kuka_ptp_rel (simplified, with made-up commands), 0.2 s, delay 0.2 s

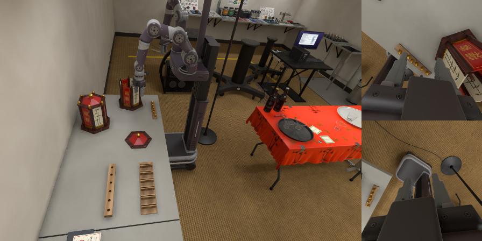R joints 68 7 35 123 1 15 -24, 155 -426 335, 0 0 -100, -71 -70 0, 40. L joints -3 36 31 101 5 12 36, 406 169 240, 0 -2 -100, 62 -79 2, 56. Torso joints 917. Base. Camera 434 1521 1105, -22 -74 -63, -98 18 13

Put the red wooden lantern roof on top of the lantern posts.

L: PTP_REL {A1 7.81, A2 5.70, A3 -0.22, A4 -5.49, A5 -1.61, A6 -0.22, A7 -6.36}
